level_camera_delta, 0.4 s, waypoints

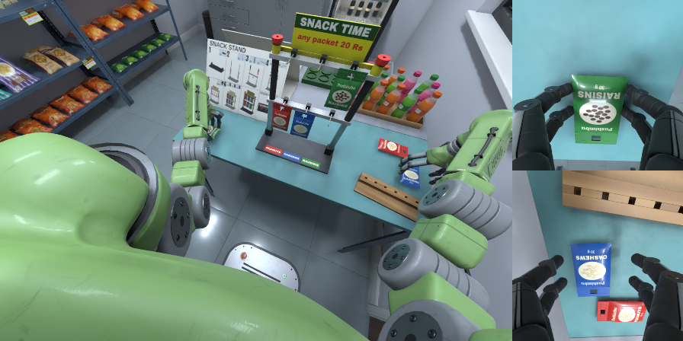R 631 581 334, 0 100 3, -91 -2 40, 93, tips 19 -55 146, 18 55 146, -18 55 147, -18 -55 147. L -224 627 605, 0 100 0, -40 0 -92, 70, tips 18 45 147, 18 -41 146, -18 -42 146, -18 44 147. Base. Camera 643, 0 86 51, 100 0 0

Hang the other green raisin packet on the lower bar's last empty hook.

R512526505497500499500t500500500i500499500m500500500r500500500 L500500500500500500485t500495500i500509499m500509500r500490499 B500500500
